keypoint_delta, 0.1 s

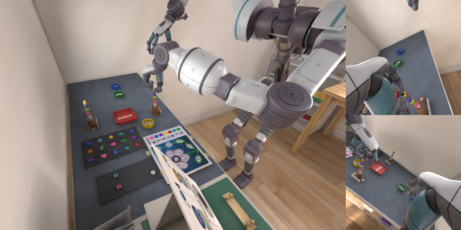R -64 295 1091, 0 100 0, -83 0 -55, 119, tips 21 -13 152, 30 130 154, 6 130 155. L -90 415 771, 0 100 0, 75 0 -66, 5, tips 24 -40 133, 27 -77 135, 9 -54 93. Base. Camera 557, 2 59 81, 100 -3 0

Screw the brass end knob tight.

R500500500 L502500500503500497497500503t500500500i500500500m500500500 B500500500
